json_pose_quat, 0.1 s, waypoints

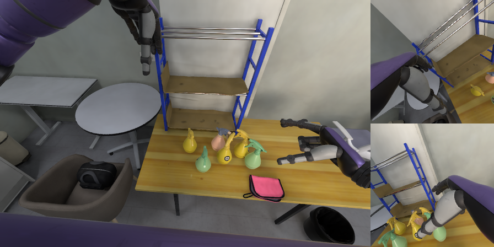R 594 -402 1054, 38 79 -48, 92 -31 22, 168, tips 26 -19 216, 41 182 218, 11 183 219, -17 70 116, -37 68 104. L 741 189 1345, 0 0 -100, -100 0 0, 168, tips 26 18 216, 37 -182 218, 7 -183 219, -22 -184 213, -49 -181 180. Camera 121 6 1595, 71 6 -70, 8 -100 0
{"right": {"position": [0.594, -0.402, 1.054], "rotation": [0.214, -0.663, -0.547, -0.464], "gripper": 0.168, "thumb": [0.026, -0.019, 0.216], "index": [0.041, 0.182, 0.218], "middle": [0.011, 0.183, 0.219], "ring": [-0.017, 0.070, 0.116], "little": [-0.037, 0.068, 0.104]}, "left": {"position": [0.741, 0.189, 1.345], "rotation": [0.000, -0.707, 0.707, 0.001], "gripper": 0.168, "thumb": [0.026, 0.018, 0.216], "index": [0.037, -0.182, 0.218], "middle": [0.007, -0.183, 0.219], "ring": [-0.022, -0.184, 0.213], "little": [-0.049, -0.181, 0.180]}}

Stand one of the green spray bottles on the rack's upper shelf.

{"right": {"position": [0.593, -0.406, 1.049], "rotation": [0.224, -0.676, -0.530, -0.460], "thumb": [0.026, -0.018, 0.216], "index": [0.040, 0.182, 0.218], "ring": [-0.017, 0.070, 0.115], "little": [-0.036, 0.067, 0.106]}, "left": {"position": [0.741, 0.188, 1.346], "rotation": [0.001, -0.707, 0.707, 0.001]}}
